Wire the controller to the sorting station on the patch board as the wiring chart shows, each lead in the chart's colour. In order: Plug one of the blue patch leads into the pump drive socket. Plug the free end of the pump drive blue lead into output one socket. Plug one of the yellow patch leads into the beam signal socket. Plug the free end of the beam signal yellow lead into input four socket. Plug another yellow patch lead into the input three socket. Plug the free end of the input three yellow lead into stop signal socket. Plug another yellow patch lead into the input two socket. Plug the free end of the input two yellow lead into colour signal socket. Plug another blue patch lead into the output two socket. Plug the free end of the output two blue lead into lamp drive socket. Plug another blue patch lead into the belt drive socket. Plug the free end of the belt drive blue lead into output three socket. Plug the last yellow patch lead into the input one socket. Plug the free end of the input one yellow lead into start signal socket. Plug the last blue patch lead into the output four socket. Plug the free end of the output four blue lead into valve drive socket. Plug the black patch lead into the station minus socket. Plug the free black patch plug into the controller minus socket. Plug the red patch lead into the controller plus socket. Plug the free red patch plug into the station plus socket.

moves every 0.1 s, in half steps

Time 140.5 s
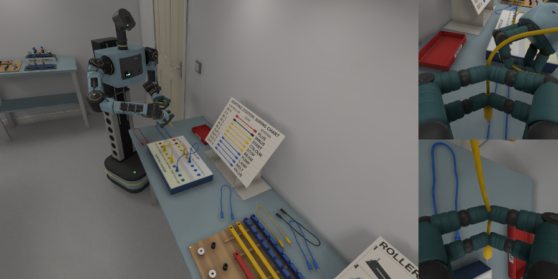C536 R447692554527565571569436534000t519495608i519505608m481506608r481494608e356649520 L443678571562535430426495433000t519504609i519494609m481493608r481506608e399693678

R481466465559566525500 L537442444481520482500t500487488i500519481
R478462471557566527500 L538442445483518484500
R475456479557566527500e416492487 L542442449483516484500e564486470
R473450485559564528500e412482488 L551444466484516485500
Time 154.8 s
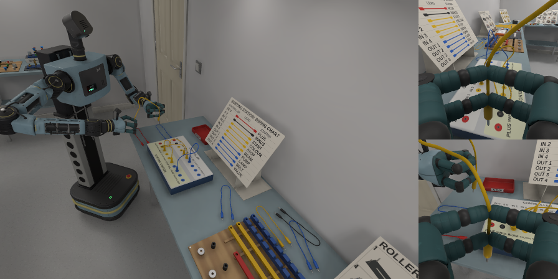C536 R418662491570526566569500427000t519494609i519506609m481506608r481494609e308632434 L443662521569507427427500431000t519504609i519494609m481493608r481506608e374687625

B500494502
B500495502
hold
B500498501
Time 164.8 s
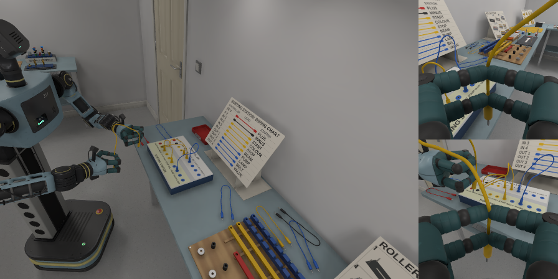C536 R416662422549526584586500450000t519494609i519506609m481506608r481494609e326632335 L431662457586507450450500414000t519504609i519494609m481493608r481506608e335687537

B500496502
B500497501
B500498501
B500498501
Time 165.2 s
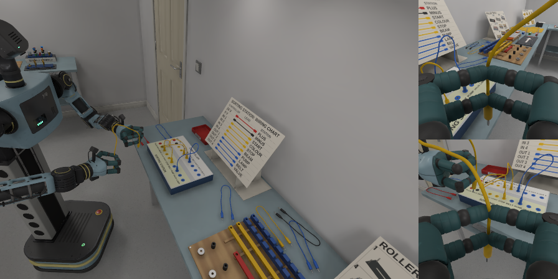C536 R417662421548526584587500450000t519494609i519506609m481506608r481494609e327632334 L432662456586507450450500413000t519504609i519494609m481493608r481506608e335687536

hold
hold
hold
hold
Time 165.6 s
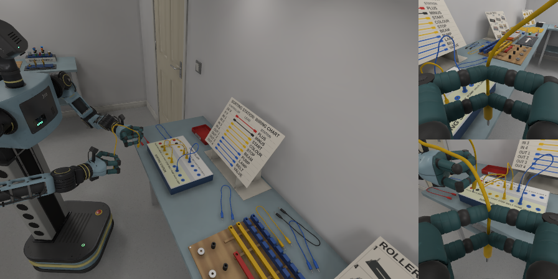C536 R417662421548526584587500450000t519494609i519506609m481506608r481494609e327632334 L431662456587507450450500413000t519504609i519494609m481493608r481506608e335687535

R500494514 L503500520
R504488528499498499500 L508504541
R510478551497494497500 L516508573
R515472569496492496500 L524512600
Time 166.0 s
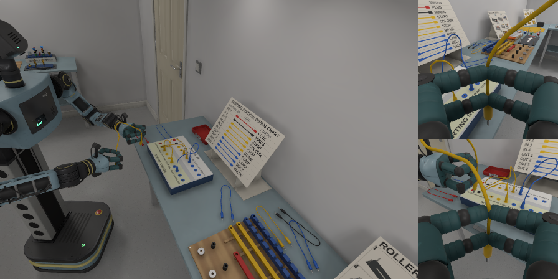C536 R418660426547526585588499452000t519494609i519506609m481506608r481494609e330634335 L433663464587507450450500413000t519504609i519494609m481493608r481506608e335686540

R520464590494492495500 L530514622e492454602
R521458603493494493500 L535516635e489442611
R523454613494496492500t500508494i500488490m500488491r500512491 L537516642e488430609
R525452614495500490500t500509492i500486488m500487489r500513489 L537516645
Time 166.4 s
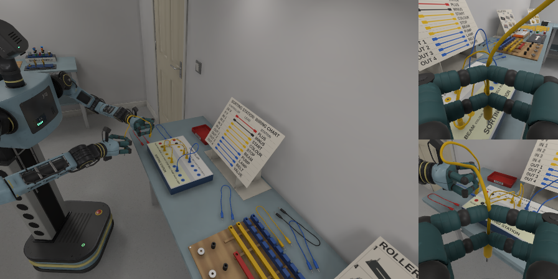C536 R422653444544528585589494455000t519494609i519506609m481506608r481494609e344636340 L440666488586507450450500413000t519504609i519494609m481493608r481506608e332677559

R522454614497506489500t500511491i500485486m500485487r500515487 L535514643
R520456613500512489500t500512489i500482483m500483484r500518483 L538516638
R519458614504518487500t500513488i500481481m500481481r500519481 L552524617500500500500
R525462614510526487500 L572534590
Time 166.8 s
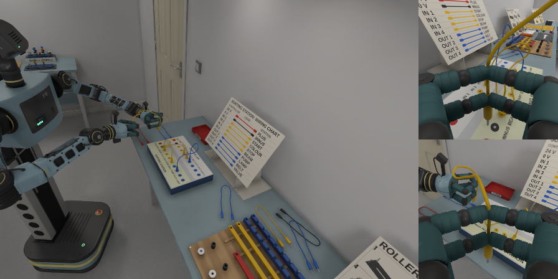C536 R426646465551525582586487450000t519495609i519505608m481506608r481494609e360636351 L448670511586507450450500414000t519504609i519494609m481493608r481506608e332663573

R536484605514534488500 L584540530
R545514592518540492500 L588544471t500492494i500512490m500510492r500490492
R547554561518542495500 L586550430t500491492i500514488m500512490r500488490
R542586528520544497500e465634599 L581556417t500489491i500516486m500514488r500486488
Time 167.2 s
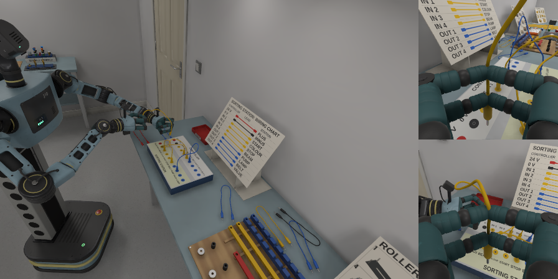C536 R435649481569515571572489432000t519495608i519505608m481506608r481494609e367656371 L464679508586506450450499414000t519504609i519494609m481493608r481506608e345662567

R537604505520542497500 L574550427t500488490i500517484m500516486r500485486
R534608496518538498500 L569538441t500487488i500519481m500517483r500483483
R530600495516532501500 L560522457i500519480m500518482r500482482
R525588494510526501500e442566564 L550514467
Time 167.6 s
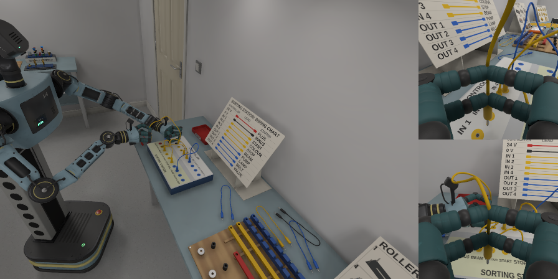C536 R442666481583508556556497417000t519495608i519505608m481506608r481494609e357676385 L477685499586506450450500414000t519504609i519494609m481493608r481506608e358663554

R518568495507520501500e458542548 L539508471
R513550495504514501500 L532504475
R505530494 L521500481
Rt500512489i500483483m500482483r500518482
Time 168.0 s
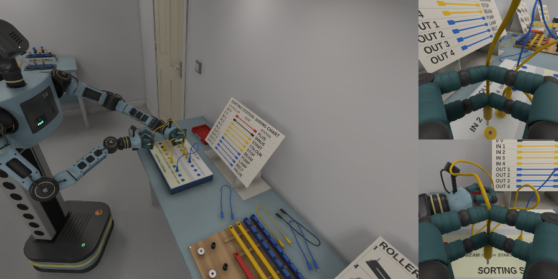C536 R444674480587507550550500413000t519495608i519505608m481506608r481494609e351681392 L483686496586507450450500414000t519504609i519494609m481493608r481506608e365661547

Rt500510492i500486487m500485487r500515487
Rt500507495i500490492m500489492r500511491
Rt500506496i500491493m500491493r500510493
Rt500506495r500510492
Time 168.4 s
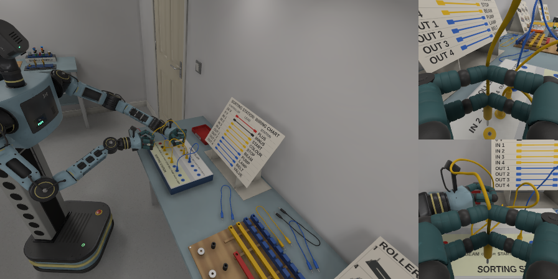C536 R444675480587507549550500413000t519494609i519506609m481506609r481494609e351682392 L483686496586507450450500413000t519504609i519494609m481493608r481506608e365661546

hold
L496498496
R497498494 L496498493
Rt500507495
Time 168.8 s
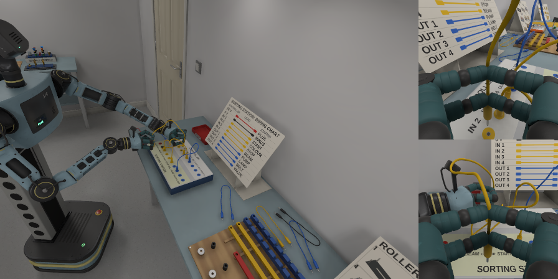C536 R444675480587507549550500413000t519494609i519506609m481506609r481494609e351682392 L483686495586507450450500413000t519504609i519494609m481493608r481506608e365661546

hold
R500500497 L497498497
Rm500490492
R499498499
hold
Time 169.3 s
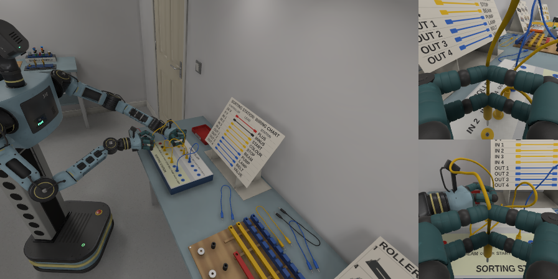C536 R444675479587507549549500413000t519494609i519506609m481507609r481494609e351682392 L483686495586507450450500413000t519504609i519494609m481493608r481506608e365661546

L493504502i500519481
L487514505
L487520505
L493518502
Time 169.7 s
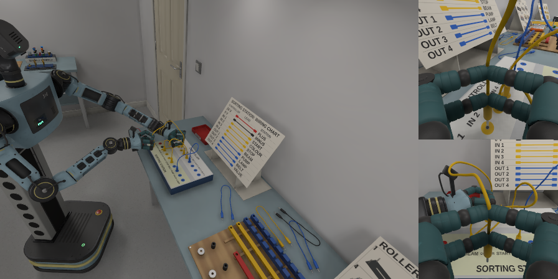C536 R444675479587507549550500413000t519494609i519506609m481507609r481494609e351682392 L481689496586507450450500413000t519504609i519494609m481493608r481506608e364662546

L500514497
L503512494
L501510496
L496506499
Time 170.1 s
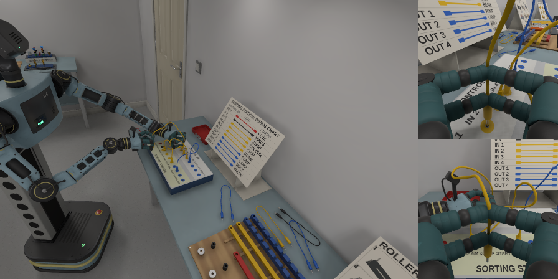C536 R444675479587507549549500413000t519494609i519506609m481507609r481494609e351682392 L482691495586507450450500413000t519504609i519494609m481493608r481506608e365663544

L489504503
L482504508
L482508508
L483514506
